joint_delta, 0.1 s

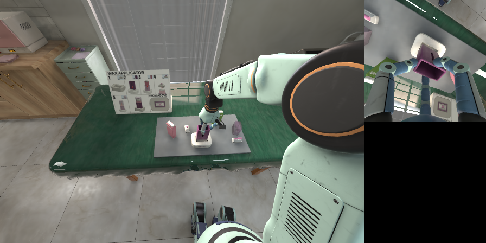R joints -18 18 104 -4 48 -77, 434 142 926, 0 0 -100, -13 99 0, 38, tips 0 -26 146, 24 14 146, -23 14 146. Torso joints 224. Base. Camera 49 220 1464, 60 8 -79, 13 -99 0

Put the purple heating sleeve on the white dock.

R500503501500496475485t500514494i477490489m523492490 B500500500
